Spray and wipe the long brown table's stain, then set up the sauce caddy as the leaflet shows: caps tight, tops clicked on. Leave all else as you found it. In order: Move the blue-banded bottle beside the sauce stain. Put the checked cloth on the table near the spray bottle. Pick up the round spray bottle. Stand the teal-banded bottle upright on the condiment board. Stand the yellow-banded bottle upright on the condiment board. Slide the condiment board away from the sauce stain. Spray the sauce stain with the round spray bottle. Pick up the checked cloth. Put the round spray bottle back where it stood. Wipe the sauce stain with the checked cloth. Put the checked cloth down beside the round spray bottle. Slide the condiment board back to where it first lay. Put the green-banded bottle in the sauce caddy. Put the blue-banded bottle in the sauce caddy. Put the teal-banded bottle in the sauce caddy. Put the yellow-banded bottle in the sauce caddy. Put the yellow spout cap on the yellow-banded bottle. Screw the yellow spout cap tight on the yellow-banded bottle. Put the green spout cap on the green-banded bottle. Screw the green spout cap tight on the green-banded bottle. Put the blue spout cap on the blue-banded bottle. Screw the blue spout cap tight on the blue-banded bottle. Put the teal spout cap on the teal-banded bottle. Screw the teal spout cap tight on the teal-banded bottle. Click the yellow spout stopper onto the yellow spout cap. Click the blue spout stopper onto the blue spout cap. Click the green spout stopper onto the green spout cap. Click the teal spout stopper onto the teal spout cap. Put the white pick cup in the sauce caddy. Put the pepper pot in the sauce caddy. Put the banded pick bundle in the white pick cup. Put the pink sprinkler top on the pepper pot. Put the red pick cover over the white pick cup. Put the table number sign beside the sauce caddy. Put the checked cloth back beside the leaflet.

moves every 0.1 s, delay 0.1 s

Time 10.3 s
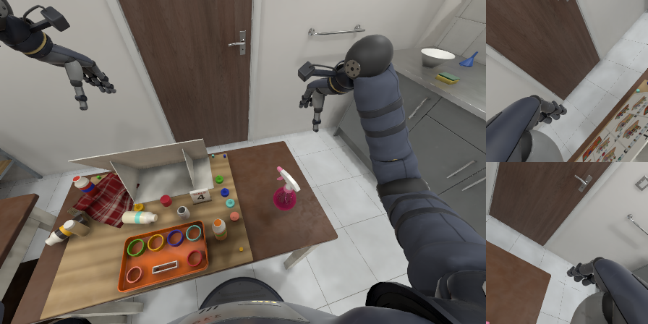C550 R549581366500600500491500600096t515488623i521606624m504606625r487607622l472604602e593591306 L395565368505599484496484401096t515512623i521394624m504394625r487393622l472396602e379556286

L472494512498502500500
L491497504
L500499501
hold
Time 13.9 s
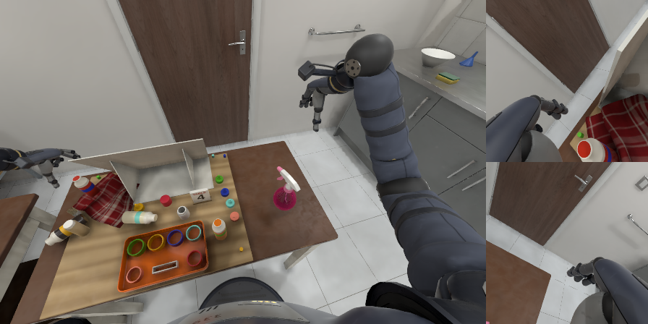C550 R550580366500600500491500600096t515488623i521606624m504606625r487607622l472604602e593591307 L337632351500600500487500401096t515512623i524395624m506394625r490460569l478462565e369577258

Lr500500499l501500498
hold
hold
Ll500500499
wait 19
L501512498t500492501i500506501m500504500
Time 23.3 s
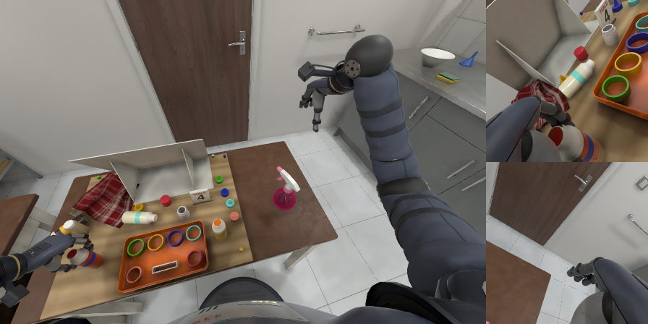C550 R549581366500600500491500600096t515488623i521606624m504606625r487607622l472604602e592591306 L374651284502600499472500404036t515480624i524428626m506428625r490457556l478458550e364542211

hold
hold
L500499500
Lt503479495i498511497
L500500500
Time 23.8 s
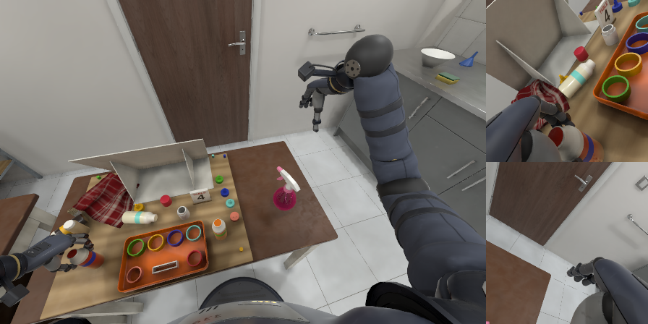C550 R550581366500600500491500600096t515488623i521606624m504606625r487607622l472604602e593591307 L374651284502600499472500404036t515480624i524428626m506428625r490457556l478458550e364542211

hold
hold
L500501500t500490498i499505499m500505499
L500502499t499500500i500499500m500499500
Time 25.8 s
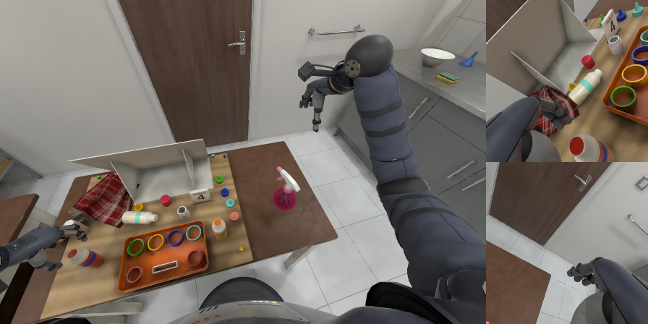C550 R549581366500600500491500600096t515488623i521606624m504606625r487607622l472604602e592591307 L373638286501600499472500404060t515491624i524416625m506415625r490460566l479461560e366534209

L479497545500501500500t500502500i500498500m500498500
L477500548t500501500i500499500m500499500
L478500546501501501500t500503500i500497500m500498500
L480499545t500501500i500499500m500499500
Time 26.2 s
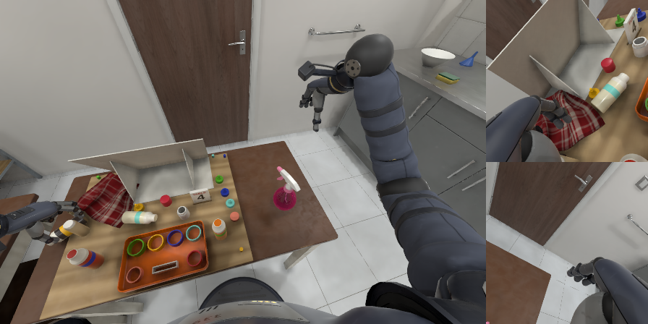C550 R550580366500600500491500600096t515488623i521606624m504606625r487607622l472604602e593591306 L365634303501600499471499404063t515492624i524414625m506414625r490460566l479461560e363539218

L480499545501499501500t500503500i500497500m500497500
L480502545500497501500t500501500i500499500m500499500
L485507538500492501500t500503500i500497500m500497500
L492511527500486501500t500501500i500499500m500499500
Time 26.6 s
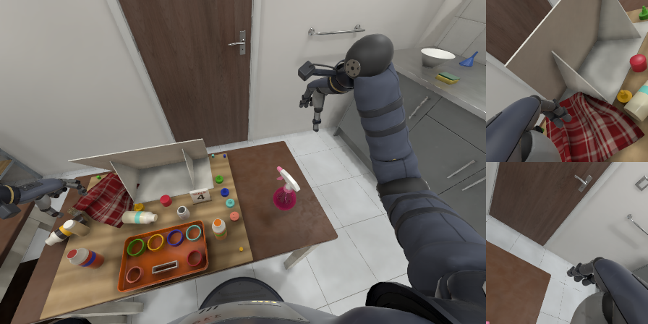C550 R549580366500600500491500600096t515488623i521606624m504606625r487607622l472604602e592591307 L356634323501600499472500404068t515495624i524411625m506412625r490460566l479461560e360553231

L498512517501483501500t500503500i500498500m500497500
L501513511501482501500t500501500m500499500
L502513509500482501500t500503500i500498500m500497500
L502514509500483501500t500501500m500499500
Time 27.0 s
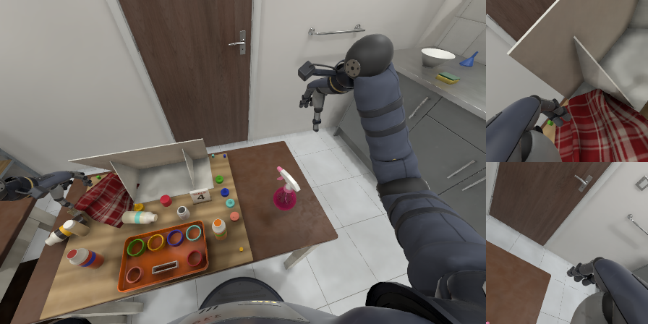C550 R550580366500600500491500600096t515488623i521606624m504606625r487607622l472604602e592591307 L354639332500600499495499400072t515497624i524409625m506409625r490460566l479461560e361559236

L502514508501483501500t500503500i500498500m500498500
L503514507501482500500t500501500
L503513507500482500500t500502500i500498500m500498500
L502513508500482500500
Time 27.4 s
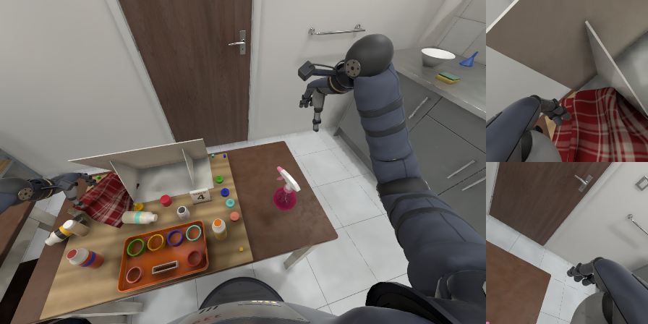C550 R550580366500600500491500600096t515488623i521606624m504606625r487607622l472604602e593591306 L355645335500600500520500402077t515499624i524407625m506407625r490460566l479461560e361563239

L501509506500487501500
L500504503500494501500
hold
hold
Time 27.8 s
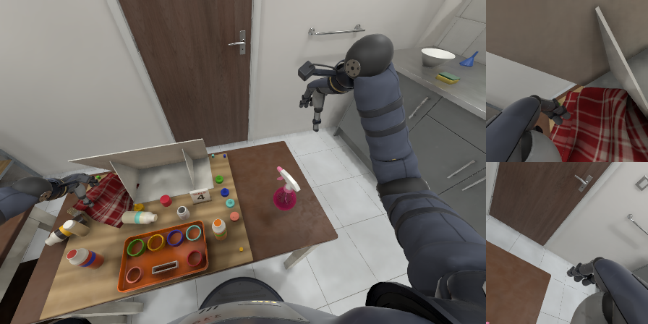C550 R550580366500600500491500600096t515488623i521606624m504606625r487607622l472604602e593591306 L355649338500600500538500407079t515500624i524406625m506406625r490460566l479461560e362567242

hold
Lt500501500i499499500
Lt500503500i499496500m500497500r500501505l501500502
Lt500507500i498492500m499493501r499497528l502504514
Lt500510499i498492499m498490500r497470551l498488540
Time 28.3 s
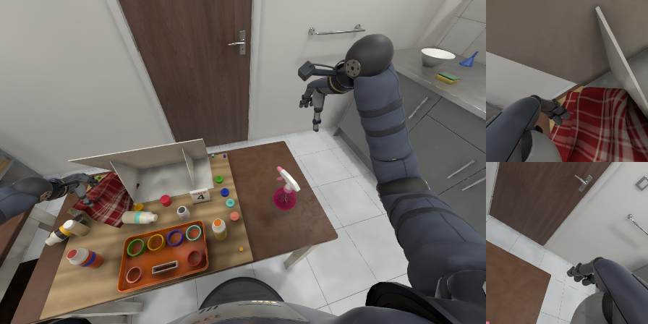C550 R550580366500600500491500600096t515488623i521606624m504606625r487607622l472604602e593591307 L355649338500600500538500407082t515502624i523405625m506405625r490460567l479461560e362567243

Lt500508498i498494499m498491499r496437547l493455545
Li499496499r498438524l492436526
Lr501465504l495454505
Lt500501500m500499500r501487498l500478494
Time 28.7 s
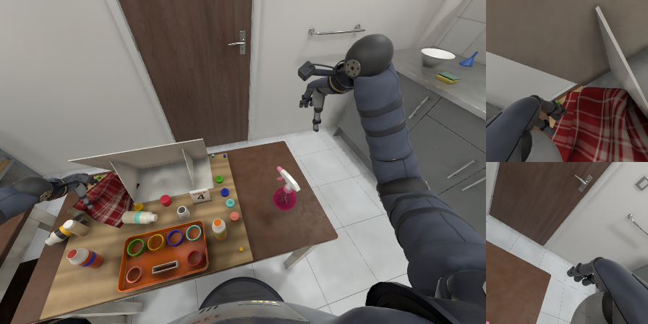C550 R550580366500600500491500600096t515488623i521606624m504606625r487607622l472604602e593591307 L355649338500600500538500407096t515511623i521395624m504395625r486406624l473421610e362567243

Ll500490495
hold
Lt500497501i500501500m500502500r500500499l500498499
L501508502t500488501i500509501m500510500r500509500l500507504
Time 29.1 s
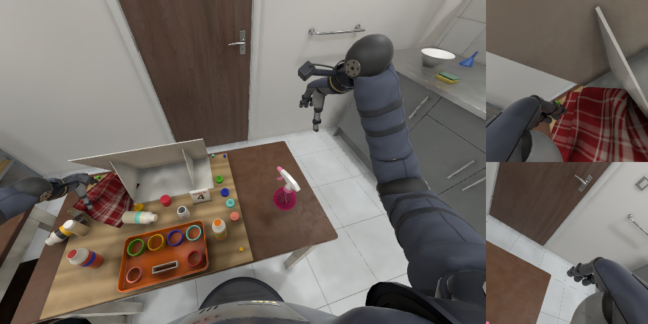C550 R550580366500600500491500600096t515488623i521606624m504606625r487607622l472604602e593591307 L355649338500600500538500407096t515513623i521394624m504393625r488393622l472396603e362567243

L502521504t500489501i500514501m500513500r500512500l500509504
L502530505500499499500t500487500i500514500m500513500r500513500l500509504
L501530504t500488500i500512500m500513500r500512500l500507503
L500526502t500492500i500501500m500508500l500509503
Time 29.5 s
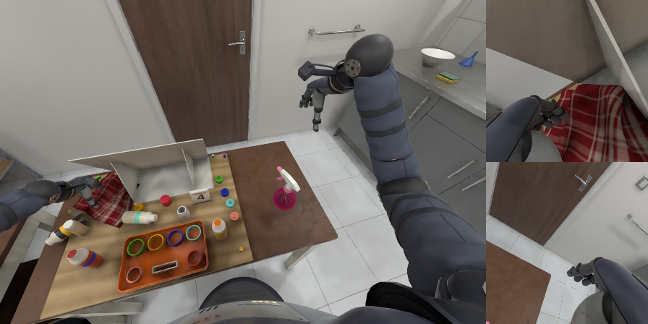C550 R550580366500600500491500600096t515488623i521606624m504606625r487607622l472604602e592591307 L356657339500600500538500408077t515500624i521408625m504406625r488405621l472405607e364571246

L500523500t500493500i500504500m500503500r500508500l500509502
L500516499i500505500m500503500r500503500l500505500
L501507500t500497500i500505500m500504500r500504500l500502500
Lt500496500m500502500r500505500l500503500
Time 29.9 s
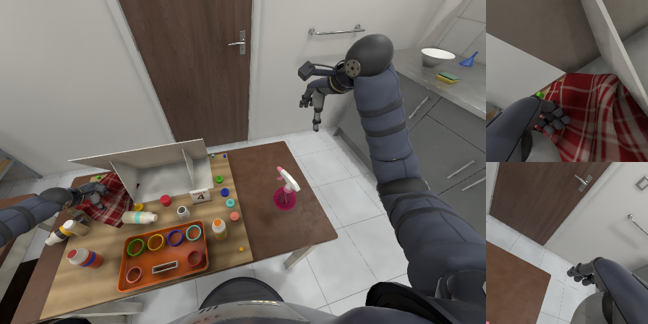C550 R550580366500600500491500600096t515488623i521606624m504606625r487607622l472604602e593591307 L356666340501600500538500408060t515490624i521415625m504414625r488415621l472415610e366577248

Lt501487499i500506500m500503500r500505500l500504500
Lt500496500i500503500m500501500r500505500l500504500
Lt500503500i500499500r500498500l500497500
Li500498500
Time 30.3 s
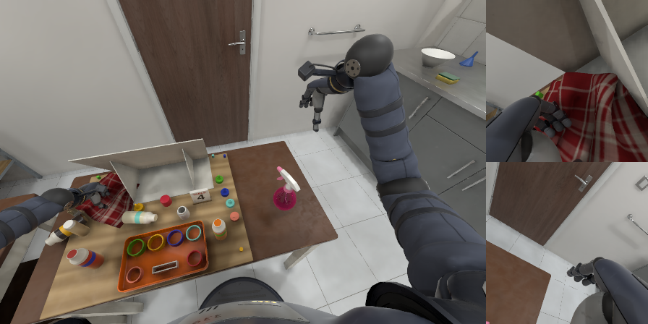C550 R550580366500600500491500600096t515488623i521606624m504606625r487607622l472604602e593591307 L356667340500600500538500408047t515481624i521421625m504418625r488421622l472419609e366577249

hold
Lt500502500m500501501
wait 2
L500501500t500498500i500502500m500503500r500502500
Lt500495500i500505500m500506499r500505500l500504500
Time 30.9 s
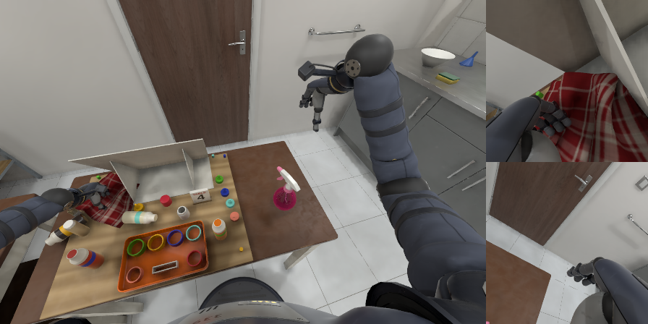C550 R550580366500600500491500600096t515488623i521606624m504606625r487607622l472604602e593591307 L356667340500600500538500408054t515488624i521419625m504418626r488418621l472415610e366577249

Lt500495500i500505500
Lt500496500i500505500m500505500r500505500l500504500
Lt500496500i500505500m500505500r500505500l500504500
Li500505500m500505500r500505500
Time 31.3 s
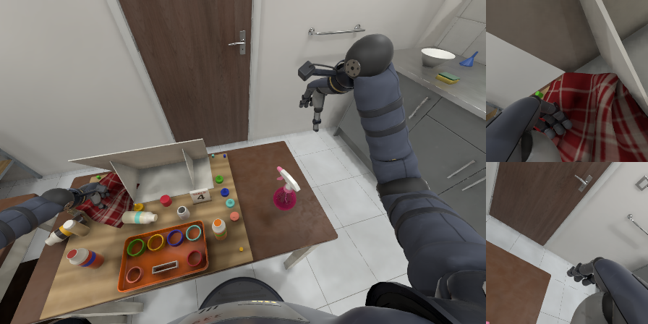C550 R550580366500600500491500600096t515488623i521606624m504606625r487607622l472604602e593591307 L356667340500600500538500408044t515483624i521424625m504424625r488423622l472420610e366577249

Lt500496500i500505500m500505500r500505500l501504500
Lt500496500i500505500m500505500r500505500l501504500
Lt500496500i500505500m500505500r500505500l500504500
Lt500496500i500505500m500505500r500505500l500503500
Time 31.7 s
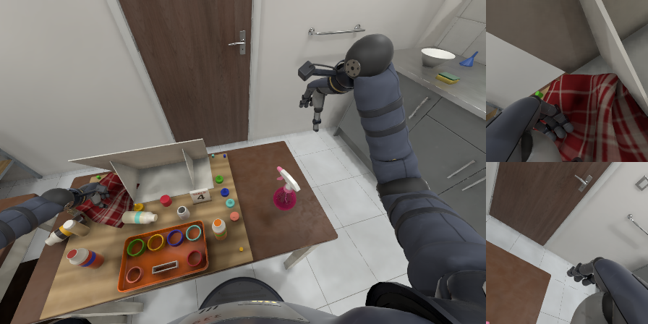C550 R550580366500600500491500600096t515488623i521606624m504606625r487607622l472604602e593591307 L356667340500600500538500408033t515479624i521430625m504430625r488429622l473424610e366577249

Lt500496500i500505500m500505500r500505500l500504500
Lt500496500i500505500m500505500r500505500l500504500
Lt500496500i500505500m500505500r500505500l500505500
L500501500t500496500i500505500m500505500r500505500l500505500
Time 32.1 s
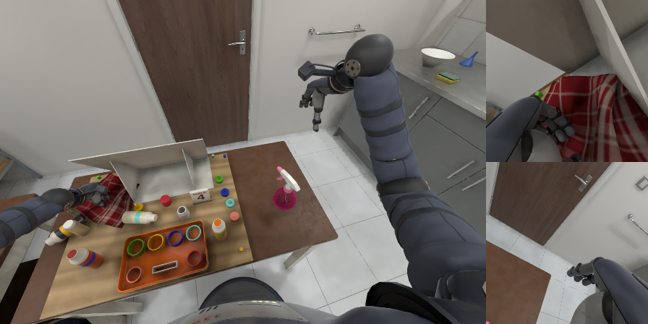C550 R550580366500600500491500600096t515488623i521606624m504606625r487607622l472604602e593591307 L356667340500600500538500408023t515474624i521437625m504436625r488435622l472429610e366577249

Lt500496500i500505500m500505500r500505500l500506500
L500501500t500495500i500505500m500505500r500505500l500506500
L500501500t500495500i500506500m500505500r500505500l500506500
Lt500495500i500506500m500505500r500505500l500506500
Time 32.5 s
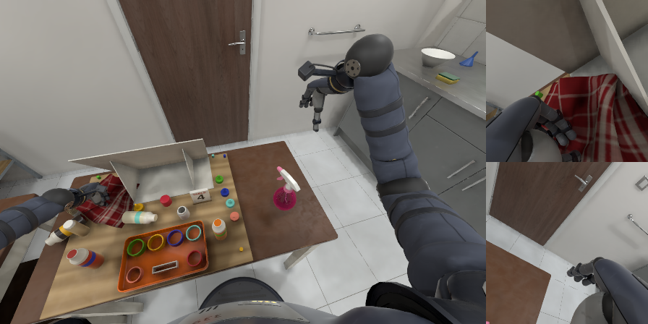C550 R550580366500600500491500600096t515488623i521606624m504606625r487607622l472604602e593591307 L356667340500600500538500408012t515469624i521443626m504442625r488442622l472436610e366577249

L500501499t500495500i500506500m500505500r500505500l500506500
Lt499495500i500506499m500505500r500506500l500506500
Lt499495500i500505499m500505500r500506500l501506500
L500501500t500495500m500505500r500505500l501506499
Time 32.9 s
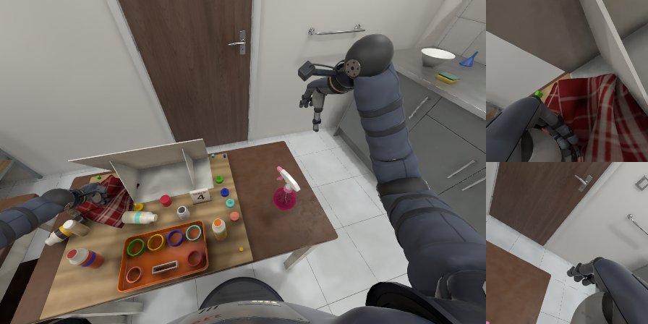C550 R549580366500600500491500600096t515488623i521606624m504606625r487607622l472604602e592591307 L356667340500600500538500408000t515464625i521450626m504449625r487448622l472444610e366577249

Lt500494500l500505499
Lt500493499i500502499
Lt500492499
Li499502499
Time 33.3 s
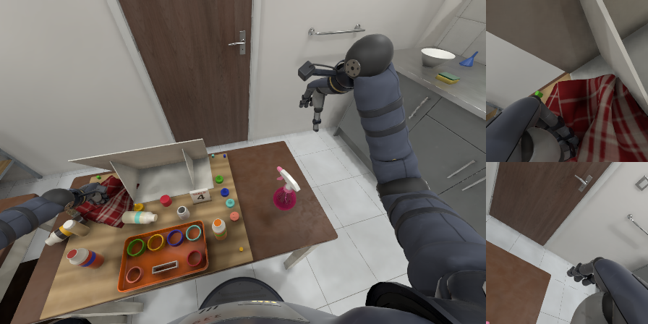C550 R549580366500600500491500600096t515488623i521606624m504606625r487607622l472604602e592591307 L356667340500600500538500408000t515460625i522450625m504453625r487452622l472450609e366578249

Lt501487495i499507497m500503498
L500502500t503479491i498512495m500506497
Lt503476488i498515494m501506496
L500500500m501506497
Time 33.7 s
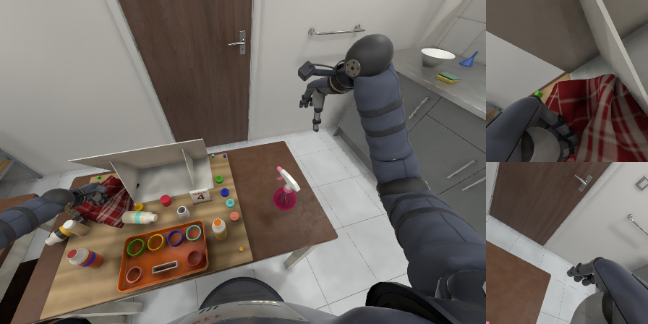C550 R549580366500600500491500600096t515488623i521606624m504606625r487607622l472604602e592591307 L356668340500600500538500408000t514456624i522449626m504454625r487453622l472451609e366578249

L500500499t503479490
hold
L500501500
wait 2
L499493500
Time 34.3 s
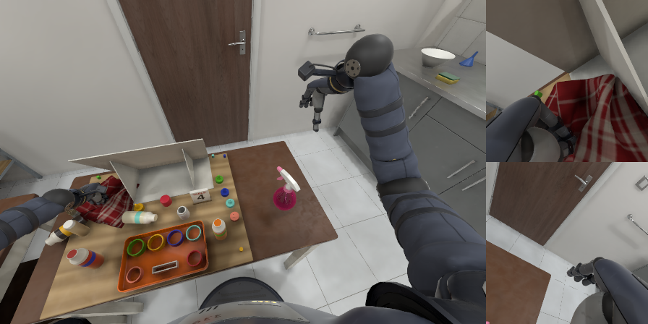C550 R549580366500600500491500600096t515488623i521606624m504606625r487607622l472604602e592591307 L356668340500600500538500408000t514455624i519448626m504455625r487453622l472451609e366578249

L498486499
L497482499
L498482500
L498481500
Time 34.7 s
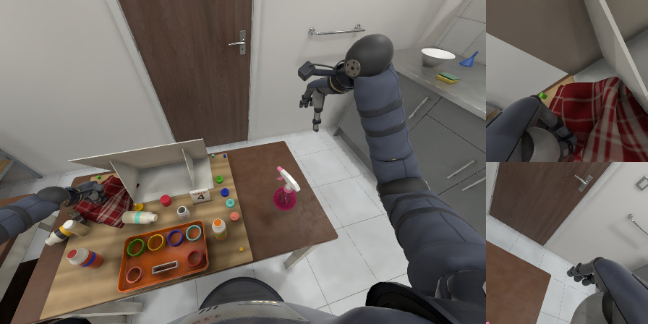C550 R550580366500600500491500600096t515488623i521606624m504606625r487607622l472604602e593591307 L355663339500600500538500408000t514455624i519448626m504455625r487453622l472451609e365575247

L498482500
L498483500
L498484499t501502501i502501500m500495501r500496499l501496500
L499489499
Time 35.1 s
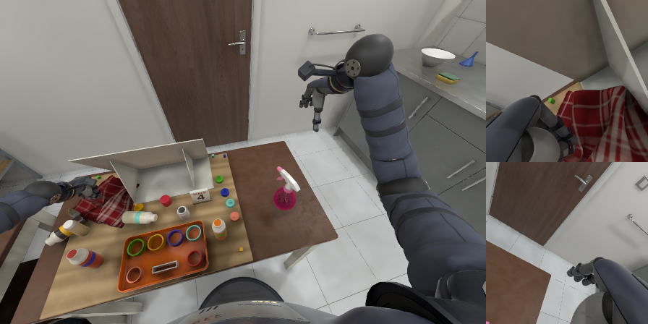C550 R550580366500600500491500600096t515488623i521606624m504606625r487607622l472604602e593591307 L354656340500600500538500408000t514455624i519448626m504455625r487453622l472451609e364571245

Li501502499r500497500
Lt501494498i500505498m500499499
Lt501489496i499507497m501502498
Lt502484494i499509496m501504498
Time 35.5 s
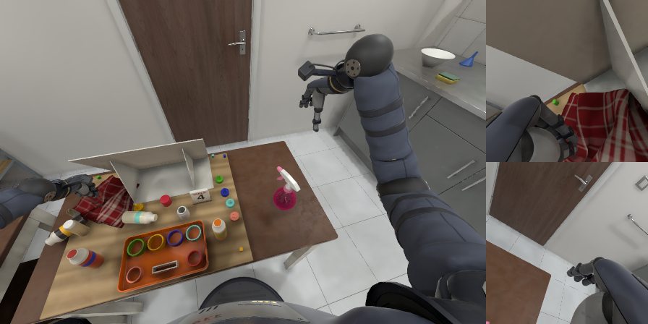C550 R550580366500600500491500600096t515488623i521606624m504606625r487607622l472604602e593591307 L354653339500600500538500408000t514458625i521448626m504450625r487449622l473447609e363569244

Lt503481492i499511495m501505498
Lt503480491i499512495
Lt503482492
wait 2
Lt503484493i497511496
hold
Lt502485494i497511496m500504498
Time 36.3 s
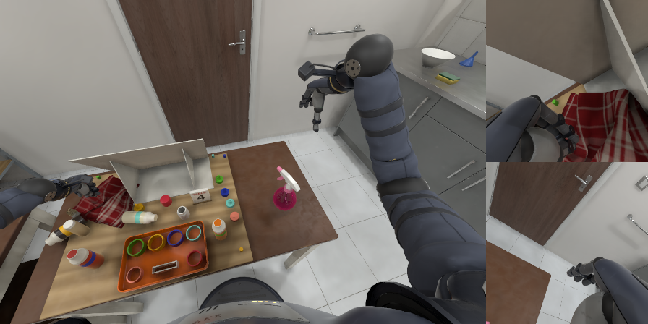C550 R550580366500600500491500600096t515488623i521606624m504606625r487607622l472604602e593591307 L354653339500600500538500408000t515454623i523448626m504450625r487449622l473447609e363570244

Lt502488495i498510496
Lt502489496i499509496m500503498
Lt502490496
Lt503486494i500510496m500504498
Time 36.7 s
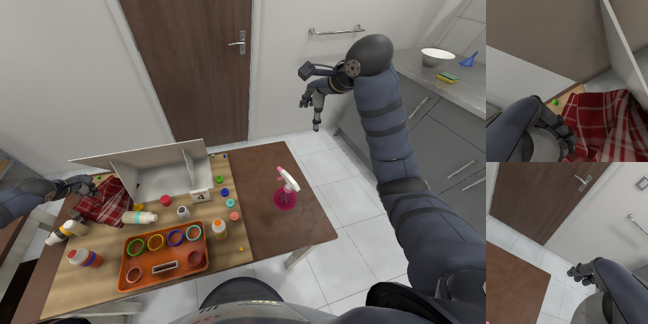C550 R550580366500600500491500600096t515488623i521606624m504606625r487607622l472604602e593591307 L354653339500600500538500408000t514455624i521448626m504450625r487449622l473447609e363570244

Lt503482492i499512495m500505497
Lt503482492
Lm501505498
Lm501505498
hold
Lt503484493
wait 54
L506500498500495500500t503485494i499511496m501504498
L511499495500490500500t502492497i499506497m500501499r500498500l500498500
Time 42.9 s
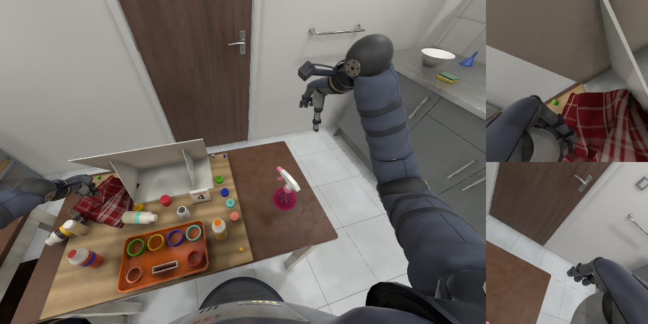C550 R550580366500600500491500600096t515488623i521606624m504606625r487607622l472604602e593591307 L354653339500600500539500408000t514454623i522448626m504450625r487449622l473447609e363570244

L513499494500488501500t501509500i500493500m500489501r500490500l500492500
L513500494500487501500t501507501i499495500m500495500r500496500l500496500
L512501496501487500500t501515501i500490500m500490500r500490500l499490500
L511503496501488500500t500507501i499496500m500497500r500497500l500497500
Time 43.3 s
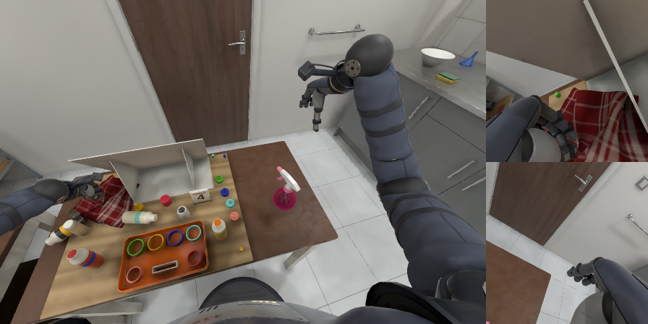C550 R549580366500600500491500600096t515488623i521606624m504606625r487607622l472604602e592591307 L360653337500600500555500417002t515460624i521443626m504443625r487443622l473441609e363570244

L509506497500489500500t500512500i500490500m500490500r500491500l500491500
L507508499499490500500t500503500i500497500m500497500r500497500l500497500
L505512500499491500500t500510500i500490500m500490500r500491500l500489500
L504515500500492500500t500516500i500485500m500486500r500486500l500484500
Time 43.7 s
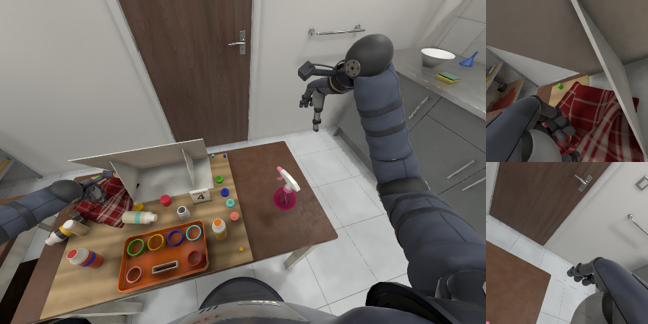C550 R550580366500600500491500600096t515488623i521606624m504606625r487607622l472604602e593591307 L363655336500600500568500427020t515471624i521435626m504435625r487435622l472433609e364573245

L502517500500494500500t500523500i500477500m500480500r500480500l499478500
L500518500500496500500t500519500i500482500m500484500r500484500l500483499
L500519500500496500500m500488500r500487500
L501518499500497500500t500505500
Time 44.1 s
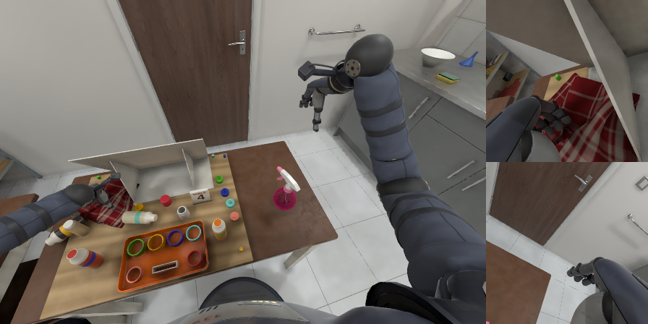C550 R550580366500600500491500600096t515488623i521606624m504606625r487607622l472604602e593591307 L364663336500600500574500433065t515494624i521412626m504414625r487414622l472410609e366578248

L501511499500498500500l500499500
L500504500l500499500
hold
hold
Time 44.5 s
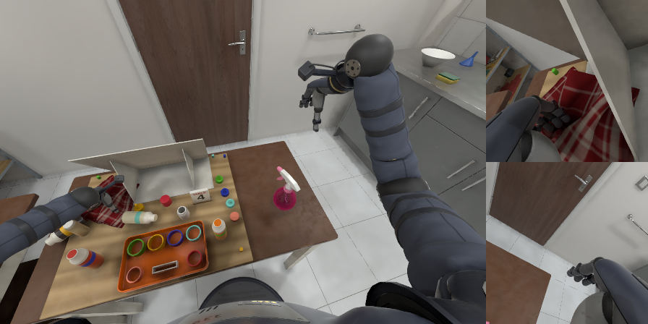C550 R550580366500600500491500600096t515488623i521606624m504606625r487607622l472604602e593591307 L364667336500600500576500435072t515497624i521410626m504410625r487409622l472408608e368582249

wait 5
L500501500
hold
hold
L500501500t500495500i500503500m500505500r500504500l501505501
hold
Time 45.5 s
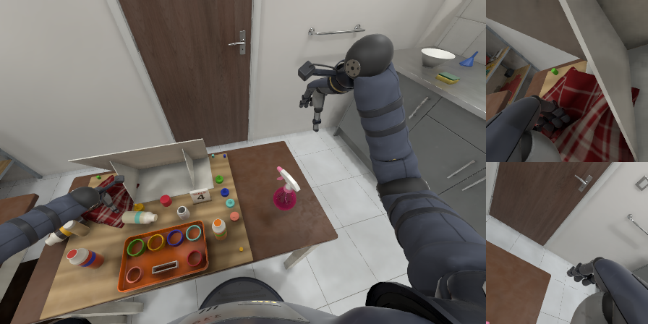C550 R550580366500600500491500600096t515488623i521606624m504606625r487607622l472604602e593591307 L364667336500600500576500434072t515497624i521410626m504410625r487409622l472408608e368582249

Li500503500m500505500r500504500l500506501
L500501500t500496500i500503500m500505500r500504500l500505500
Lt500496500i500504500m500505500r500505500l500504500
L500501499t500496500m500505500l500504500
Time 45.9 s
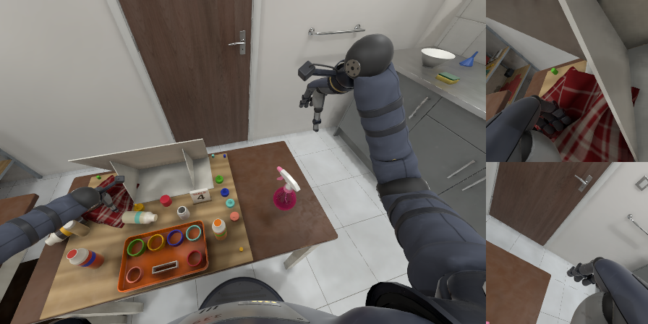C550 R550580366500600500491500600096t515488623i521606624m504606625r487607622l472604602e593591307 L364668336500600500576500434060t515491624i521415626m504417625r487414622l473416609e368582249

L500501499t500496500i500504500m500505500r500505500l500504500
L500501500t500496500i500504500m500505500r500505500l500504500
Lt500496500i500504500m500505500r500505500l500504500
L501501500t500496500i500505500m500505500r500505500l500504500
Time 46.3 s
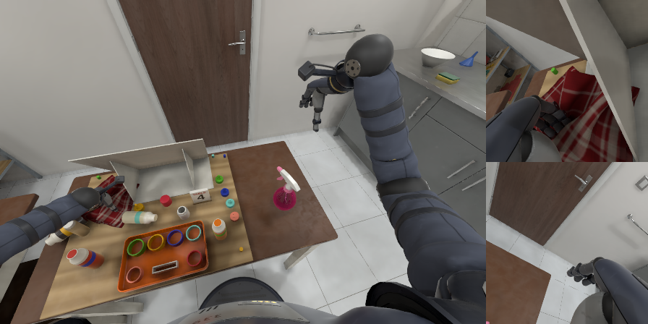C550 R549580366500600500491500600096t515488623i521606624m504606625r487607622l472604602e592591307 L364668336500600500576500434050t515487624i521419626m504423625r487420622l473421609e368582249

Lt500496500i500505500m500505500r500506500l500504500
L500502500t500496500i500505500m500505500r500506500l500504500
Lt500495500i500506500m500505500r500506500l500504500
Lt500495500i500506500m500505500r500506500l500504500
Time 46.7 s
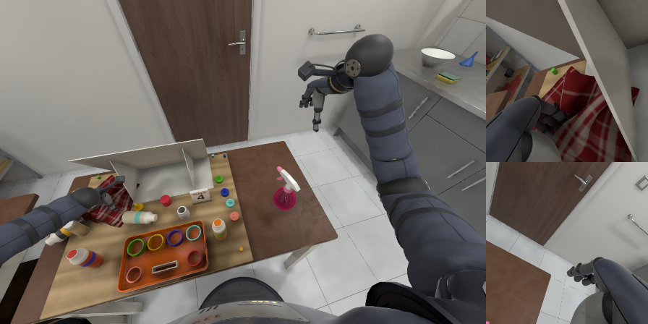C550 R549580366500600500491500600096t515488623i521606624m504606625r487607622l472604602e592591307 L364668336500600501576501434041t515483625i521424626m504428625r487427622l473426609e368582249

Lt500495500i500507500m500505500r500506500l500505500
L500502499t501495500i500507500m500505500r500506500l500505500
Lt501494500i500507500m500506500r500506500l500505500
Lt501494500i500507500m500506500r500506500l500505500
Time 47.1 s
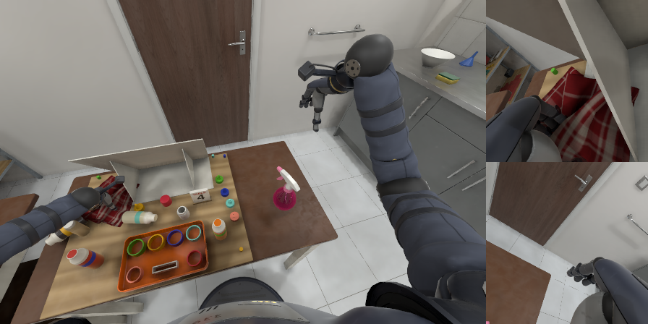C550 R549580366500600500491500600096t515488623i521606624m504606625r487607622l472604602e592591307 L364668336500600501576500434031t514479625i521431626m504434626r487435622l472432609e368582249

L500502500t501493500i500508500m500506500r500506500l500506500
Lt501493499i500509499m500506499r500506500l500506500
L500502500t501492500i500509499m500506500r500506499l500506500
Lt501492500i500509499m500505500r500506499l500506500
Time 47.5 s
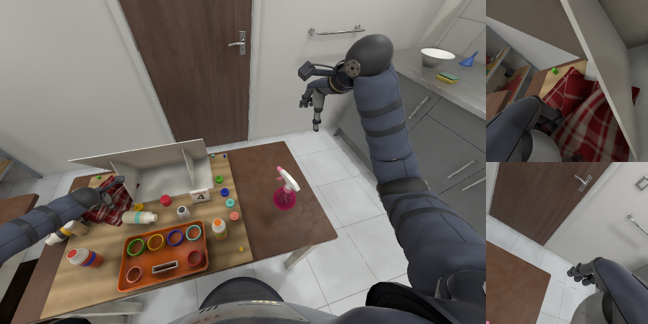C550 R549580366500600500491500600096t515488623i521606624m504606625r487607622l472604602e592591307 L363668336500600500576500435020t514475625i521438626m504442625r487442622l472440609e368582249

Lt500493500i500509499m500505500r500506500l500506500
L501502501t500497499i500504499m500506500r500505500l500506500
Lm500505500r500505500l501506500
Lt501500499i500501499m500506500r500505500l501505500
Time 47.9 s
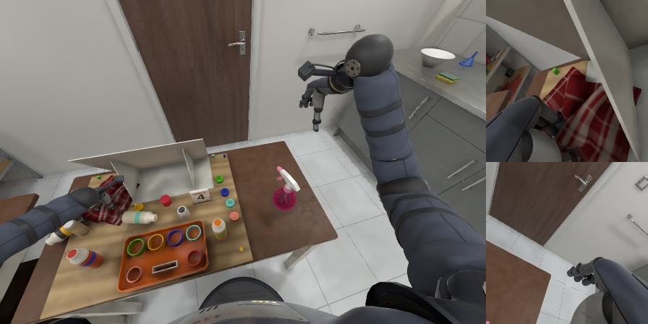C550 R549580366500600500491500600096t515488623i521606624m504606625r487607622l472604602e592591307 L363667336500600500576500435010t514471625i521443626m504449626r487449622l472447610e368582249

Lt502489498i500507498m500501499
L502502500t502480495i499512497m500502498
Lt503473491i499516494m501503496
Lt502479492m501505497
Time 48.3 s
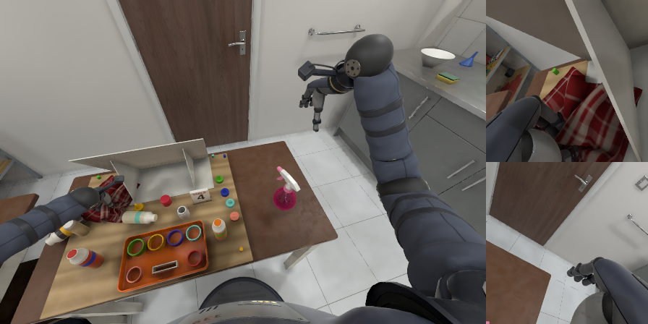C550 R550580366500600500491500600096t515488623i521606624m504606625r487607622l472604602e592591307 L363667336500600500576500435000t515464624i521447626m504450625r487453622l473451610e368582249

Lt502479492i499512495m501507497
hold
L500500500
L500496500t502479492i499513495m500508496
L500491500
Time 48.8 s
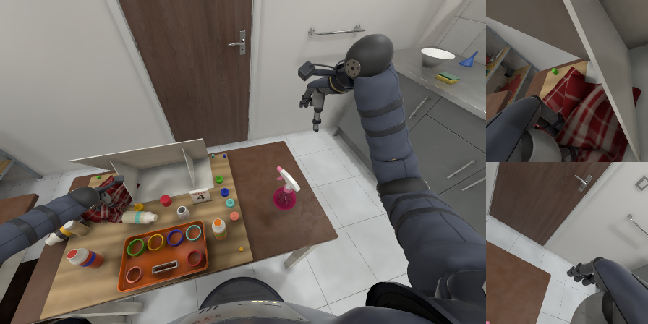C550 R549580366500600500491500600096t515488623i521606624m504606625r487607622l472604602e592591307 L364667336500600500576500434000t515463624i521447626m504449626r487453622l473451610e368582249

L499486500500502500500i498514495m500509496
L499483500500505500500
L497482501500508500500t502479491
L496483501500511500500t502478491i499514494m502509496
